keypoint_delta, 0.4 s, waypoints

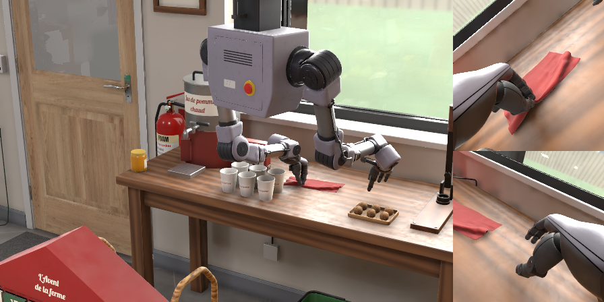R 559 984 2516, -21 94 28, 31 -20 93, 58, tips 15 10 125, 24 83 125, 5 83 125, -14 83 121, -36 84 109. L 299 1025 2641, 11 99 1, -66 8 -75, 0, tips 14 -41 124, 21 -52 125, 5 -50 125, -12 -41 59, -27 -39 54. Base. Camera 1850, 0 32 95, 100 1 0

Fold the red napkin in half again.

R500500500501499504498501496t500500500i500500500m500500500r500500500l499501500 L500500500491501490508499511t502508500i501491499m500489500r500501506l500500505 B500500500
